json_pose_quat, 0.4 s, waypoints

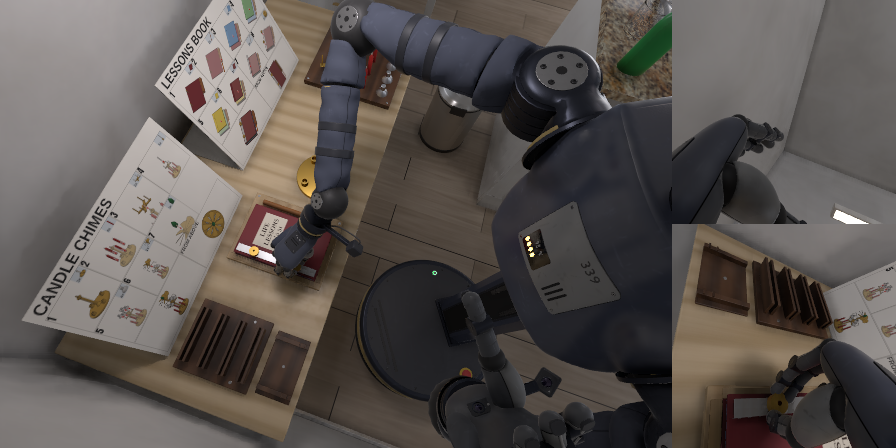R 461 -167 52, 0 0 -100, 88 48 0, 14, tips 15 32 124, 23 60 125, 6 60 125, -10 40 61, -21 41 55. L 319 82 620, 16 -70 70, -3 -71 -70, 96, tips 15 12 123, 21 -106 124, 4 -106 125, -13 -107 122, -28 -104 102. Camera 462 64 898, -12 -35 -93, -98 20 6
{"right": {"position": [0.461, -0.167, 0.052], "rotation": [0.001, -0.512, -0.859, 0.000], "gripper": 0.014, "thumb": [0.015, 0.032, 0.124], "index": [0.023, 0.060, 0.125], "middle": [0.006, 0.060, 0.125], "ring": [-0.010, 0.040, 0.061], "little": [-0.021, 0.041, 0.055]}, "left": {"position": [0.319, 0.082, 0.620], "rotation": [0.016, -0.082, 0.379, -0.921], "gripper": 0.096, "thumb": [0.015, 0.012, 0.123], "index": [0.021, -0.106, 0.124], "middle": [0.004, -0.106, 0.125], "ring": [-0.013, -0.107, 0.122], "little": [-0.028, -0.104, 0.102]}}

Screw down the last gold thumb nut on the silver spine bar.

{"right": {"rotation": [0.001, -0.523, -0.852, 0.000], "gripper": 0.000, "thumb": [0.017, 0.049, 0.118], "index": [0.022, 0.050, 0.122], "middle": [0.006, 0.052, 0.121], "ring": [-0.010, 0.041, 0.057], "little": [-0.021, 0.042, 0.051]}}
